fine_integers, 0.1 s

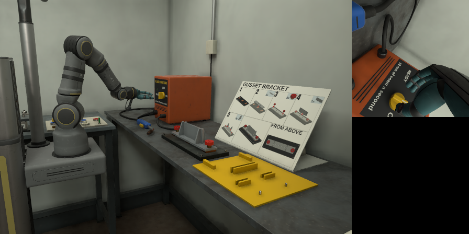R 504 229 154, 96 -17 -21, 20 97 12, 34, tips 13 16 104, 18 63 105, 4 62 106. Base. Camera -32 -1067 336, 46 86 -21, 88 -47 1
50420,22874,15352,2698,17618,-391,3376,1295,1606,10444,1772,6258,10518,357,6225,10555,0,0,0

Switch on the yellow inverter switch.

51673,23402,15485,1850,16119,-1405,3394,1302,1587,10444,1770,6262,10516,359,6228,10551,-3,9,0
